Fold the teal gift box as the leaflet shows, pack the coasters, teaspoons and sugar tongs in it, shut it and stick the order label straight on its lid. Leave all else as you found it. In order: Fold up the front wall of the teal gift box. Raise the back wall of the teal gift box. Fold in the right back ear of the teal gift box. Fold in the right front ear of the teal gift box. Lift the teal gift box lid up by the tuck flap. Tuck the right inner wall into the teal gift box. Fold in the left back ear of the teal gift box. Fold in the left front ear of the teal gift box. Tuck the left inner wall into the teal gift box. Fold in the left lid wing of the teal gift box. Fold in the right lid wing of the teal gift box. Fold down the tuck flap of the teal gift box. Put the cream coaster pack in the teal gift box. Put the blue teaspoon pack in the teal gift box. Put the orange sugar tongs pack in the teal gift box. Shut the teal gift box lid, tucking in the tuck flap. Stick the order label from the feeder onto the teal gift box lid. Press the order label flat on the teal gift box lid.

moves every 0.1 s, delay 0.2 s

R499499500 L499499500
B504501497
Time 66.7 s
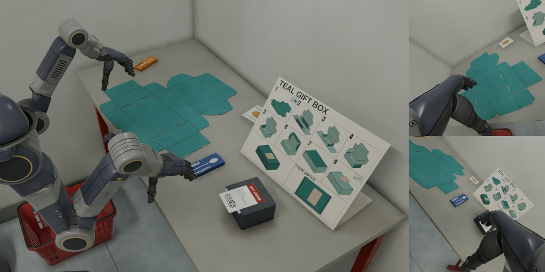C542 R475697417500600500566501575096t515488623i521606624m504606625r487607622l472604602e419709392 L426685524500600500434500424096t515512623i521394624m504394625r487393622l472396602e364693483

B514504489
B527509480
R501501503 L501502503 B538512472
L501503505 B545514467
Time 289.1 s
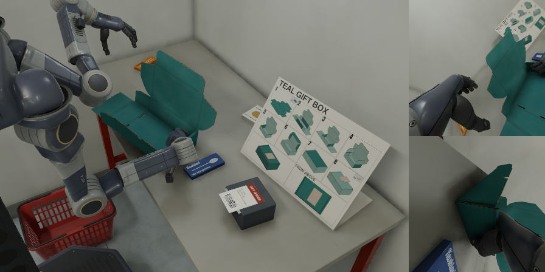C542 R482742502545569557421500562003t517540623i522558624m504557624r488555620l472559608e419709419 L425671554515598510406517470080t515501625i521405626m504406625r488405622l472404607e416671491

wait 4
L501499499
hold
hold
hold
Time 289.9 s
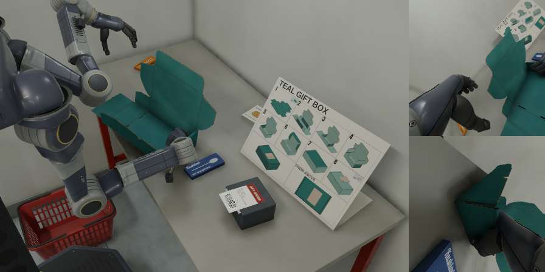C542 R482742502545569557421500562003t517540623i523558624m504557624r488555620l472559608e419709418 L425671554515598510406517470080t515501625i521405626m504406625r488405622l472404607e416671491

hold
R499512497500499498500
R498511497
R497510497499498497500
R497509497499497497500 L500500500
R496507497498497496500
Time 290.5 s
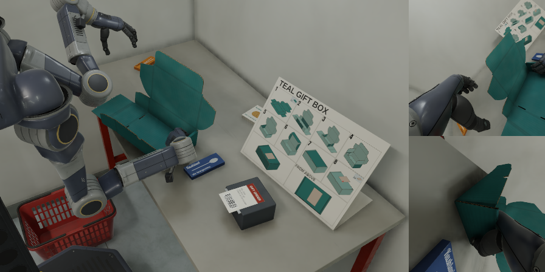C542 R482742502546569556421502561003t518540623i523558624m504557624r488555620l472559608e419709418 L426671554515598510406517470080t515501625i521405626m504406625r488405622l472404607e416671491

R495505497498497496500
R495503497498497496500
R496502497499497497500
R497502498499498498500
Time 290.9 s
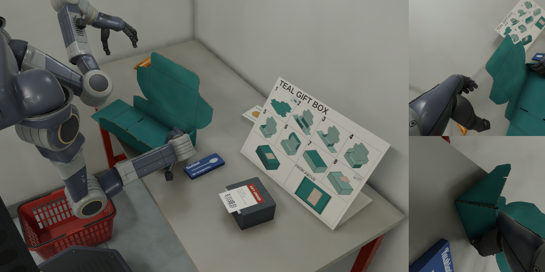C542 R481741502547569555420508559003t518540623i523558624m504557624r488556620l472559608e419709418 L426671554515598510406517470080t515501625i521405626m504406625r488405622l472404607e416671491

R498501498
R498501498500499499500
hold
hold
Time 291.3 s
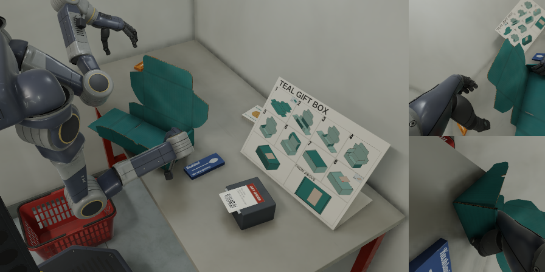C542 R481741502548569555419511557003t518540623i523558624m504557624r488556621l472559608e418709417 L426671554515598510406517470080t515501625i521405626m504406625r488405622l472404607e416671491

hold
Lt505498501i501497499
Lt532479500i502485495m500491500r499496499l500499500
Lt554452487i503470487m500474497r498485498l497494497
Lt551428467i504463479m500459490r497465488l493485491
